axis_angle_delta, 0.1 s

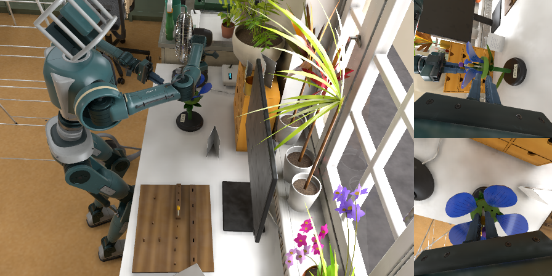R 539 1 988, -1 0 -100, 7 -100 0, 11. L 401 109 946, 54 -80 -24, -14 20 -97, 11. Base. Camera -127 -1315 2111, 35 61 -71, 89 -44 6

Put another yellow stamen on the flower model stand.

right position: 0.0 0.2 -0.4; rotation: -0.17 -0.68 0.72 0.1; gripper: 0.8
base: 0.0 0.0 0.0
